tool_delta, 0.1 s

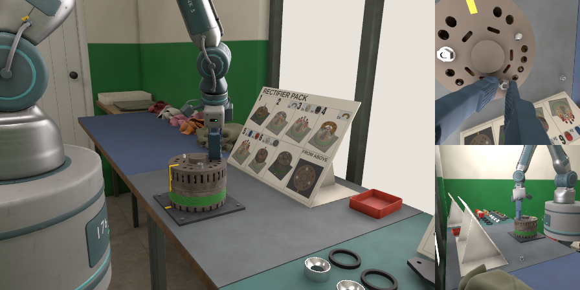R -6 268 878, 1 97 26, 3 -26 96, 17. Camera 399, 0 27 96, 100 0 0

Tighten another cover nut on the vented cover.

R500501500500500500510
